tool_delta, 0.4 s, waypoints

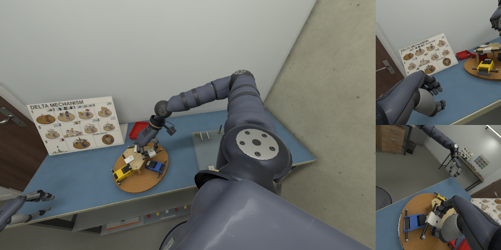R -177 513 328, 0 100 -1, -84 0 -54, 25, tips 15 27 124, 24 67 125, 6 67 125, -10 43 56, -22 42 51. L -545 562 120, 27 88 38, 19 34 -92, 20, tips 15 -30 124, 21 -64 126, 4 -64 125, -12 -65 122, -27 -67 110. Base. Head -55 46. Camera 663, 0 72 70, 100 0 0

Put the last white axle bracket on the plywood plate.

R491523500500500464485t501517496i499491497m499493498r500499500l501499501 L500500500500500500499t500500500i500500500m500500500r500499500l500499500 B500500500
